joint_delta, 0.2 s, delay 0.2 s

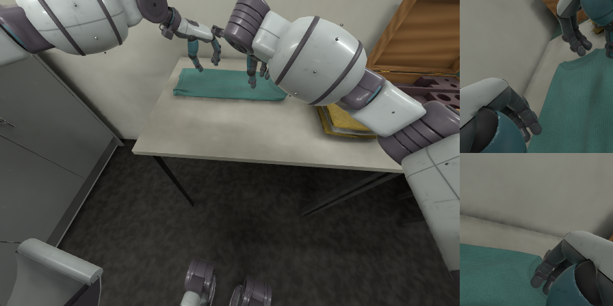R joints 110 16 -71 101 28 -110 89, 804 77 83, 17 -2 -99, 91 -39 16, 46, tips 21 25 153, 30 91 155, 5 91 154. L joints 125 63 -88 97 93 -44 -12, 842 299 86, 19 -5 -98, -71 68 -17, 46, tips 21 -25 154, 30 -91 155, 6 -91 155. Torso joints 276. Base. Head 17 57. Camera 246 21 411, 52 16 -84, 29 -96 0

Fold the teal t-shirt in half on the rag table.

R532441463435548442609499t500500500i500500500m500500500 L491426517386655418258499t500500500i500500500m500500500 B500500500
